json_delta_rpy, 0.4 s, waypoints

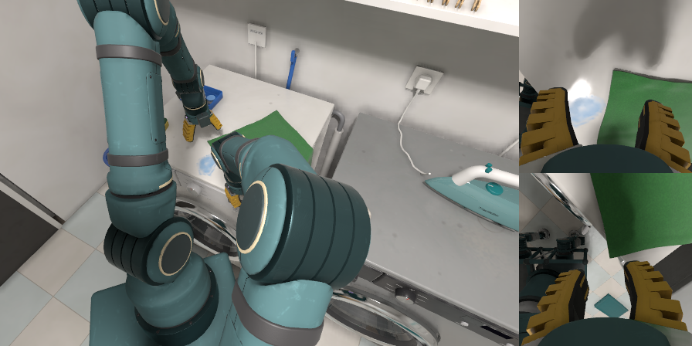R 266 326 75, 14 3 -99, 96 23 14, 41. L 202 593 77, 4 1 -100, 97 24 4, 70. Camera 179 -33 687, 19 55 -81, 95 -31 1

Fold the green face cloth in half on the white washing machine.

{"right": {"position": {"x": 15.2, "y": 14.4, "z": -60.7}, "rotation": {"roll": 0.0, "pitch": 0.0, "yaw": 0.5}, "grip": 0.46}, "left": {"position": {"x": 17.9, "y": -1.8, "z": -60.7}, "rotation": {"roll": 0.0, "pitch": 0.0, "yaw": 0.5}, "grip": 0.45}}
